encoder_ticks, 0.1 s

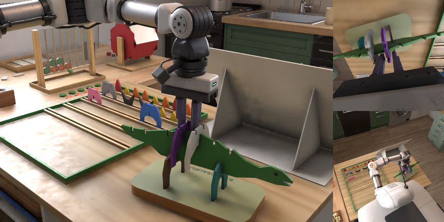R joints 5 95 91 95 84 89 75, 569 -426 153, -1 0 -100, -9 100 0, 21. Torso joints 648. Base. Camera -56 -838 487, 74 56 -37, 60 -80 0
2103,3134,3084,3125,3006,3056,2906,21,648,0,0,2048

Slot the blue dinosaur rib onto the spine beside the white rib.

2104,3141,3076,3121,2998,3063,2907,21,648,0,0,2048
